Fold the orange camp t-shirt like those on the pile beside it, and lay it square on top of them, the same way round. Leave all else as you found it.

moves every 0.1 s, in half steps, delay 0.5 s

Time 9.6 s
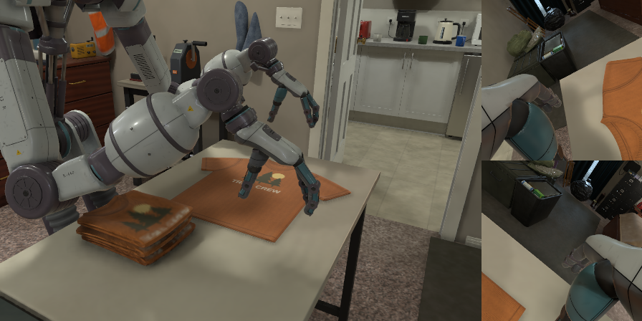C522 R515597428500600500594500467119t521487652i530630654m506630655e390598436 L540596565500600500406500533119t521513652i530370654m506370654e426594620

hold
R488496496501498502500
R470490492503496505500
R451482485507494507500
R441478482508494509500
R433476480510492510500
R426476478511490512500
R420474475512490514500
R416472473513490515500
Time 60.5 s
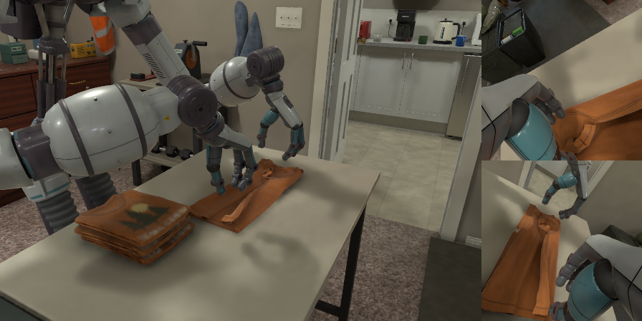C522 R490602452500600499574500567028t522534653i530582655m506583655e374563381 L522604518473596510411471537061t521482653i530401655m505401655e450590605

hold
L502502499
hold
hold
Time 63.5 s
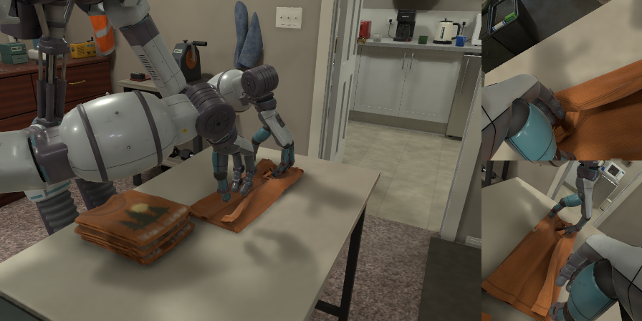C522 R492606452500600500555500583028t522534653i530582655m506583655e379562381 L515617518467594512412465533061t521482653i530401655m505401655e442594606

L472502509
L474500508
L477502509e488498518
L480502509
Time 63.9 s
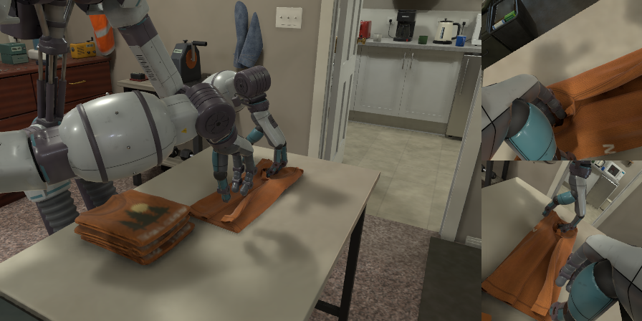C522 R492606452500600500555500583028t522534653i530582655m506583655e379562381 L510619520468594512412466533061t521482653i530401655m505401655e438594609

L480502509
L478502508
L481500508
L483500507
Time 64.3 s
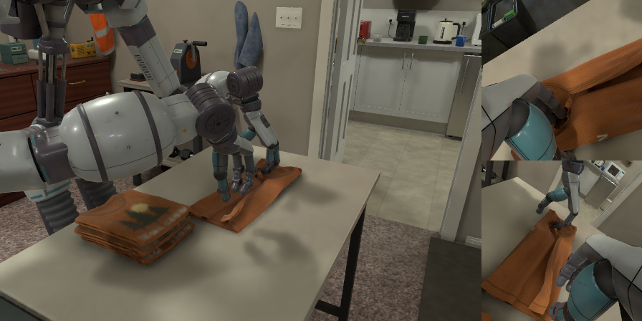C522 R492606452500600500555500583028t522534653i530582655m506583655e379562381 L504619523468594512412466533061t521482653i530401655m505401655e434595612

L485496506
L485490503
L487486502
L486480500
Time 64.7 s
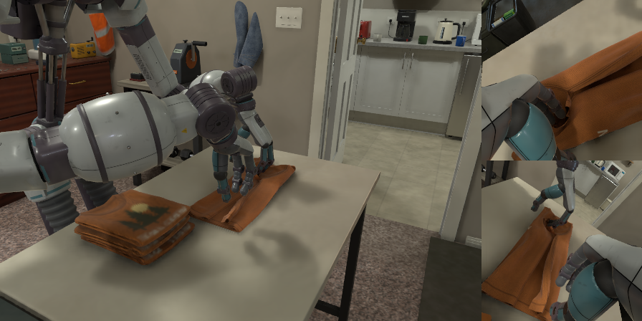C522 R492606452500600500555500583028t522534653i530582655m506583655e379563381 L500620524468594512412466533061t521482653i530401655m505401655e431594615

L487478499
L489476498
L490478500
L490480500
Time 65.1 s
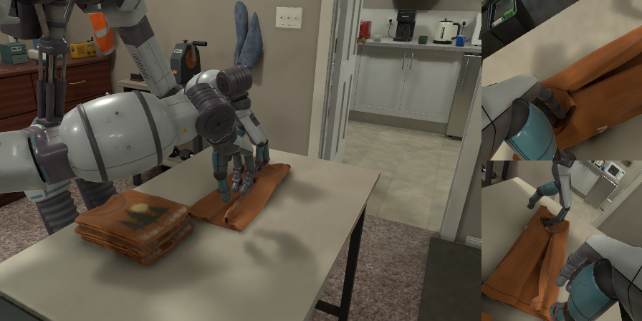C522 R492606452500600500555500583028t522534653i530582655m506583655e379563381 L497619525468594512412466533061t521482653i530401655m505401655e429594617

L492484498
L494490499
hold
hold
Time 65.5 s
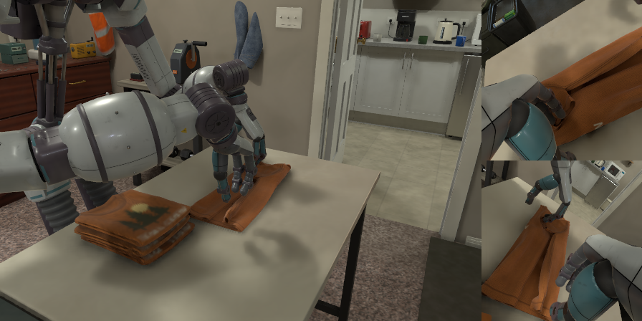C522 R492606452500600500555500583028t522534653i530582655m506583655e379562381 L494615525468594512412466533061t521482653i530401655m505401655e429594617

hold
hold
R500502500500498500500 L498496494499504498500
L495492489498510497500i500501500m500501500
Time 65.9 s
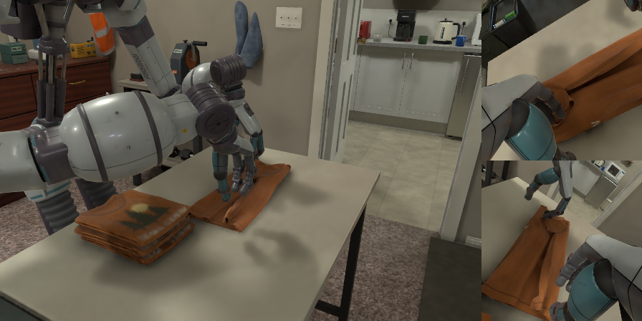C522 R492606452500600500555500583028t522534653i530582655m506583655e379562381 L492611525468594512412465533061t521482653i530401655m505401655e429594617

R501502502 L491488484498516497500
R501502502 L490488482496518498500t500499500i500502500
L488488479495520496500t501496500
R500504500500498500500 L489486476495522496500t500498500i500502500m500502500
L486484473494524495500t500497500i500502500
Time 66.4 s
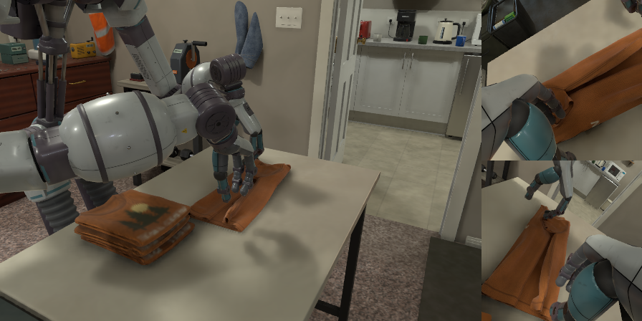C522 R492606452500600500554500584028t522534653i530582655m506583655e379563381 L492611525468594512412466535061t521482653i530401655m505401655e430594616

R500504500500498500500 L485484471492524496500t500494499i500505499m500503499
L484486470493526497500t500499500i500501500m500501500
R501504502500498500500 L486486469495528496500t500496500i500503500m500502500
R501504502 L485486467492530496500t500501500i500500501m500501500
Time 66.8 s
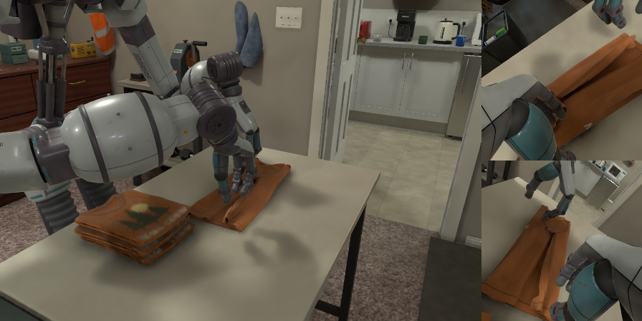C522 R492606452500600500554500584028t522534653i530582655m506583655e379563382 L490609521473595514417469546058t521481653i530403655m505402655e431594617

R500506500500498500500 L483488465492530496500t500498500i500502500
R500504500500498500500 L483488465492530496500t501493499i500505499m500503499
R500504500 L482490464492532496500t500499500i500502499m500501500
R500504500500498500500 L482494464491534497500i500501500
